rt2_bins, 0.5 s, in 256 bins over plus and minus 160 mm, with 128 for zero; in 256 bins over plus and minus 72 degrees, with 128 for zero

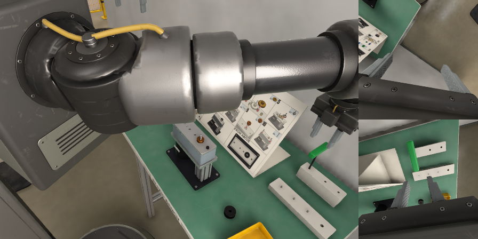R 518 -550 1050, -1 0 -100, -40 -92 0, 40. L 583 188 1256, 0 0 -100, 0 100 0, 110. Base. Camera -92 -473 1554, 61 41 -68, 55 -83 0

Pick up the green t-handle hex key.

0 154 117 96 128 128 128 163 128 128 128 128 128 128 0 128 128 128
